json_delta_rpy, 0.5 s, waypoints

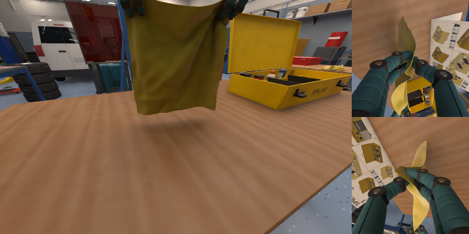R 519 -174 1141, 30 15 -94, -96 5 -29, 0, tips 0 -5 145, 12 1 145, -12 4 148. L 522 28 1142, 29 -16 -94, 96 5 29, 0, tips 0 6 146, 12 -4 147, -12 -4 146. Base. Head -8 30. Camera 198 -13 1067, 86 -12 -50, -14 -99 0

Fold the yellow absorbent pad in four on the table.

{"right": {"position": {"x": -20.0, "y": -8.3, "z": -26.3}, "rotation": {"roll": -8.7, "pitch": 7.4, "yaw": 0.2}, "thumb": {"thumb_x": 0.0, "thumb_y": 16.1, "thumb_z": -8.4}, "index": {"index_x": 0.0, "index_y": -9.1, "index_z": -4.5}, "middle": {"middle_x": 0.0, "middle_y": -15.5, "middle_z": -7.7}}, "left": {"position": {"x": -21.9, "y": 4.8, "z": -28.5}, "rotation": {"roll": 3.4, "pitch": 6.9, "yaw": -1.1}, "thumb": {"thumb_x": 0.0, "thumb_y": -17.2, "thumb_z": -9.1}, "index": {"index_x": 0.0, "index_y": 13.9, "index_z": -6.5}, "middle": {"middle_x": 0.0, "middle_y": 11.6, "middle_z": -5.8}}, "base": {"forward": 0.0, "left": 0.1, "turn_left": 0.0}, "head": {"pan": 0.1, "tilt": -0.1}}
